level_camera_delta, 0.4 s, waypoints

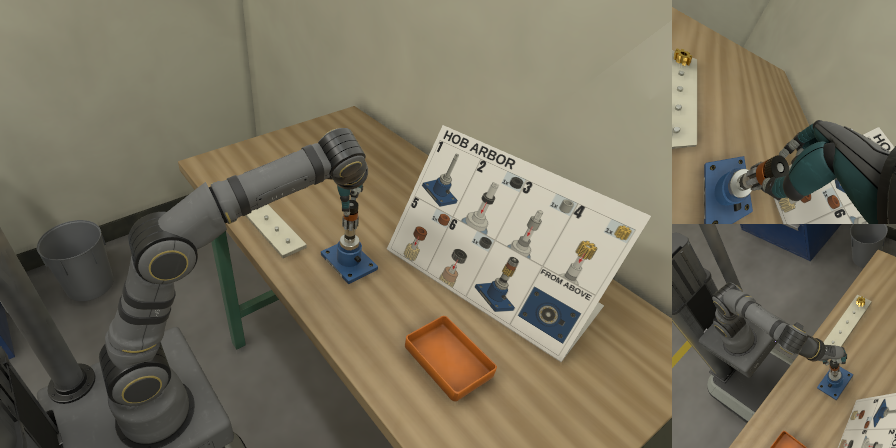R 36 617 784, 1 100 0, 31 -1 95, 20, tips 13 17 105, 12 62 105, 6 37 62. Base. Camera 781, 1 65 76, 100 -1 0

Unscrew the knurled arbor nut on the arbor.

R500500499501566500499t500500500i500499500m500500500
